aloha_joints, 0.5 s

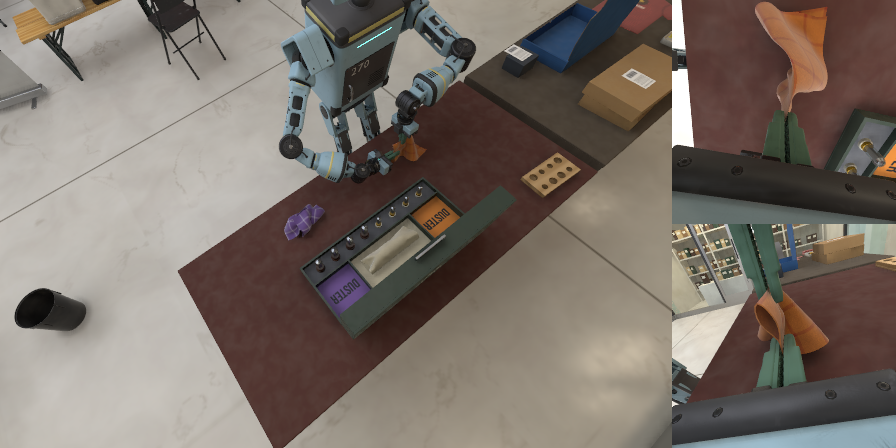R joints 48 48 -71 93 -27 45 -112, 388 -89 888, 0 99 -14, 100 0 0, 3. L joints 92 5 -93 93 79 -87 -1, 385 -57 942, 0 0 -100, 100 0 0, 2. Torso joints 494. Base. Camera 1022 -785 2036, -41 21 -89, 60 79 -9
[1.606, 0.082, -1.616, 1.628, 1.374, -1.521, -0.015, 0.02, 0.845, 0.832, -1.231, 1.615, -0.477, 0.782, -1.948, 0.02, 0.494, 0.000, 0.000, 0.000]

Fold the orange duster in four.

[1.607, 0.082, -1.614, 1.629, 1.375, -1.523, -0.015, 0.16, 0.844, 0.832, -1.231, 1.616, -0.477, 0.782, -1.948, 0.00, 0.494, 0.000, 0.000, 0.000]
